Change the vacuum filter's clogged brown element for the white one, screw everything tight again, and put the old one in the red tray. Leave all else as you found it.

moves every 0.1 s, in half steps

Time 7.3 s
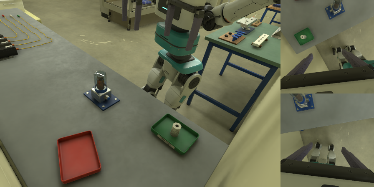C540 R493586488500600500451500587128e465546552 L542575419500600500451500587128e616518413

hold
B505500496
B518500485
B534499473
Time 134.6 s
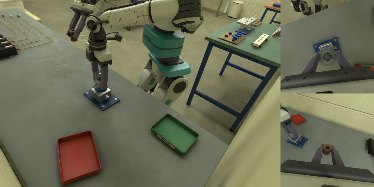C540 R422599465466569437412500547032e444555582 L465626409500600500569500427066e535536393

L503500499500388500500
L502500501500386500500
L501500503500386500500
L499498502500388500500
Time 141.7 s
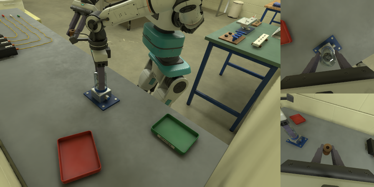C540 R422599465466569437412500547032e444554582 L466626408500600500457500590066e534528397

L501502498500382500500e500500500
L498500499499382502500e502504497
L498500499500380500500
L500500500500380500500e500502500
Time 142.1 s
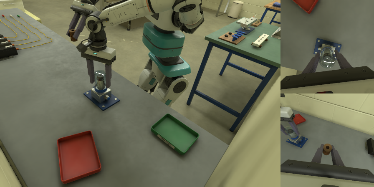C540 R422599464466569437412500547032e444554582 L466626408500600499403501523066e533528397

L500498500500390500476
L502500501502432501500
L499500502500474500500
hold
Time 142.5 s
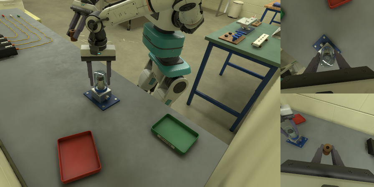C540 R422599465466569437412500547032e444555582 L466626409501600500402501480055e533527398

L500500500500500500500
L497500498
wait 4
L498500499500550500500
L498500499500600500500
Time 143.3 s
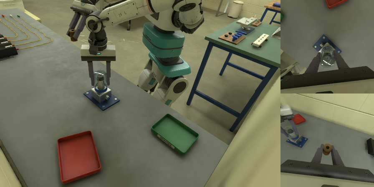C540 R422599465466569436412500547032e444555582 L466626409501600500400501494054e533528397

L498500499500620500500
L500500500502620501500
L500500500502620501500
L500500500500620500500
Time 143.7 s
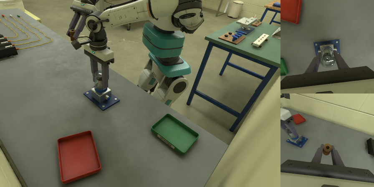C540 R422599465466569436412500547032e444555582 L466626409500600499434501575054e535533394

L500500500500618500500
L501500498500618500500e505524487
L501500498500618500500
L501500498500618500500
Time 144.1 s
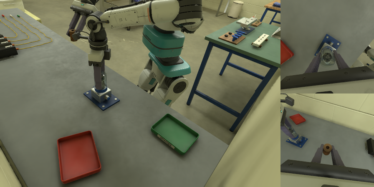C540 R422599465466569436412500547032e444555582 L466626409500600499517501599054e536537392

L501500498500620500500e500500500
L501500498501620498500
L501500498500618500500e500500500
L502500497500618500500e499496502
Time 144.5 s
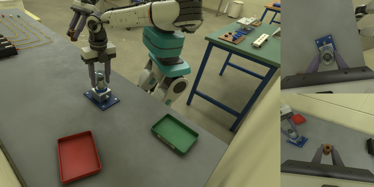C540 R422599465466569436412500547032e444555582 L466626409499600500588501548054e536538392

L502500497500620500500
L500502496500620500500
L500500496498618499500e496496503
L500500496498618499500
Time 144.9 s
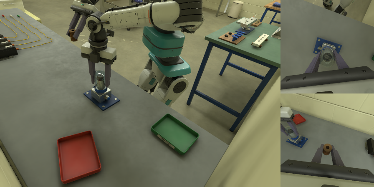C540 R422599465466569436412500547032e444554582 L466626409500600501592501461054e536538391

L500500496500618500500e499498502
L498500495500618500500e498494503
L498500495498618499500
L499500497500610500514
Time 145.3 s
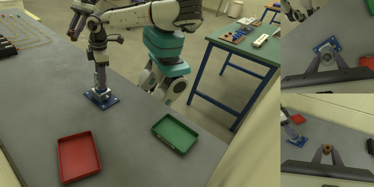C540 R422599465466569436412500547032e444554582 L466626409500600501527501404054e536538392

L499500497500570500512
L498498499500526500500
hold
hold
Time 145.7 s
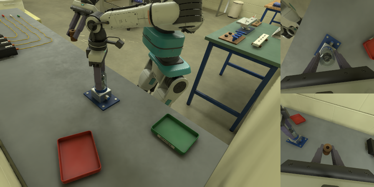C540 R422599464466569436412500547032e444554582 L466626408500600501496501400068e536538391

L500500500
hold
hold
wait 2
L500502500500454500500
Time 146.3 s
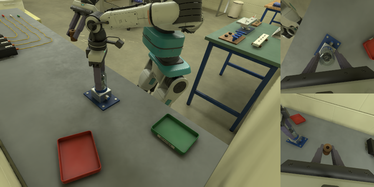C540 R422599465466569437412500547032e444554582 L466626408500600501501501400066e536538391

L500502500500408500500
L500500500498390499500
L500500500498388499500
L500500500500388500500
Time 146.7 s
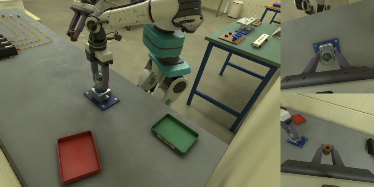C540 R422599465466569437412500547032e444554582 L466626408500600500574500433066e535535393

L500500500499390502500
L500500500500390500500
L500500500500390500500
L500498500500390500500
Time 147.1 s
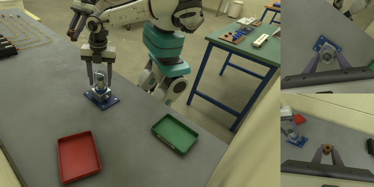C540 R422599465466569437412500547032e444554582 L466626408500600500600500510066e535532395

L501500498500390500500
L500500500500390500500
L500502500500388500500e496492507
L500500500500388500500e498498503
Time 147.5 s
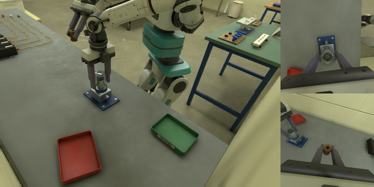C540 R422599465466569437412500547032e444555582 L466627408499600500559501581066e534528397

L500502500501390498500e498502499
L500500500500390500500e497500501
L500500500500390500500e501502498
L499498502500390500500e500500500
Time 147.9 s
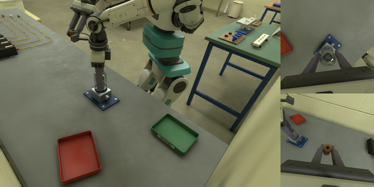C540 R422599465466569437412500547032e444555582 L466626408500600500480500598066e534528397

L500500500500388500500e500502500
L500500500500388500500e500500500
L500500500500398500476e500500500
L500500500500436500500
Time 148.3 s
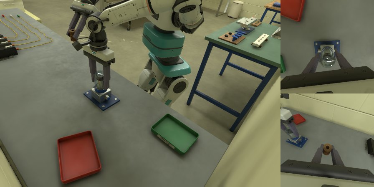C540 R422599465466569436412500547032e444555582 L466626408500600499417501556066e534528397

L500502500500476500500
L500500500
hold
hold
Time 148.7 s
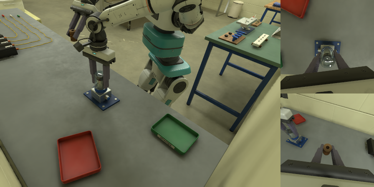C540 R422599465466569437412500547032e444555582 L466627408500600499415501552054e533528397

L500500500502546501500
L500500500500592500500
L500500500500608500500
L501500498500608500500
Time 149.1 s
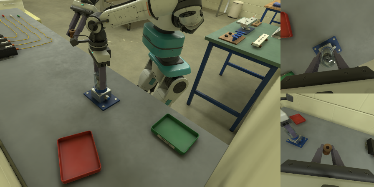C540 R422599465466569436412500547032e444555582 L466627408500600499463500593054e534531395

L501500498500608500500
L501500498501608498500
L501500498501610498500
L501498498500610500500
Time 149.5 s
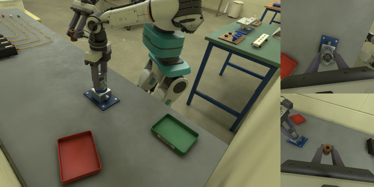C540 R422599465466569436412500547032e444555582 L466627409499600500544500590054e535535393

L500498496500608500500
L500498496500608500500
L500498496500608500500
L500498496498608499500e497500501
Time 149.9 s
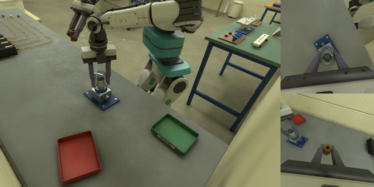C540 R422599465466569436412500547032e444555582 L466627409499600500595500530054e536538392

L498498495498608499500
L498498495498610499500
L498498495498610499500e498494503
L498498495500602500500
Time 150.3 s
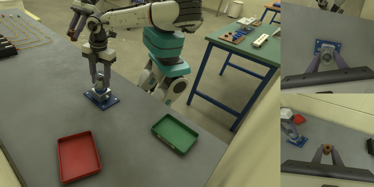C540 R422599465466569436412500547032e444555582 L466627409500600501587500450054e536538392

L498498495500570500500
L498498495498538499500
L498498495500524500500
L498498495500520500500
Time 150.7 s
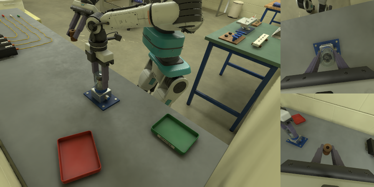C540 R422599465466569436412500547032e444555582 L466627409500600501568501427054e536538391

L498498495500520500500
L497496496500520500500
L497498496500520500500
L497498496500520500500e497490505
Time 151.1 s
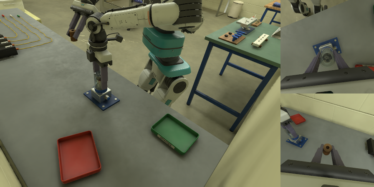C540 R422599465466569436412500547032e444555582 L466627409500600501557501418054e536539391

L497498496500516500500
L497498496500510500500
L497498496499508502500e497490505
L496498495499508502500
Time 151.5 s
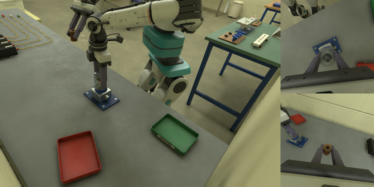C540 R422599465466569436412500547032e444555582 L466627409500600501551501414054e536537392

L496498495500508500500
L496498495500508500500
L497498496499510502500
L500500500500498500500
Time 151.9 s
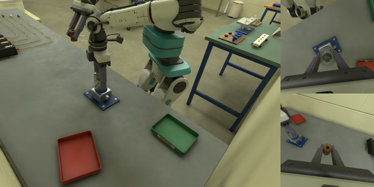C540 R422599465466569436412500547032e444555582 L466627409500600501548500412054e536537392

hold
hold
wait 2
R482500511500508500500 L500500500500498500531
R462500527500518500500 L500498500
